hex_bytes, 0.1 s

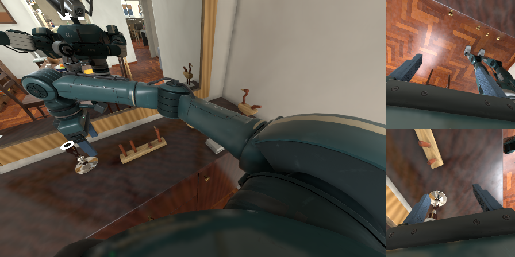R -348 336 299, 0 100 0, 46 0 -89, 88. L -548 249 -212, 0 100 0, 76 0 65, 110. Base. Head -41 42. Camera 524, 0 67 74, 100 0 0

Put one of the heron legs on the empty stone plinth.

90D7548408007FE7CA913800800800800800800000800800800800800
